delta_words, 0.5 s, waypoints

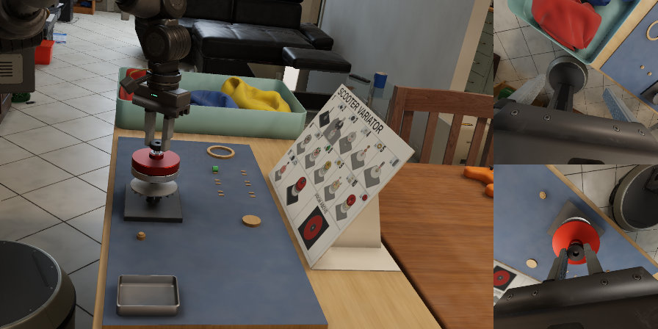R -124 461 1115, -1 100 -1, -87 0 49, 31. L -319 299 1624, 0 100 0, 52 0 -85, 110. Base. Camera 623, 5 40 92, 99 -13 0

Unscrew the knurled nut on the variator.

R right 0 open 14 B500500500
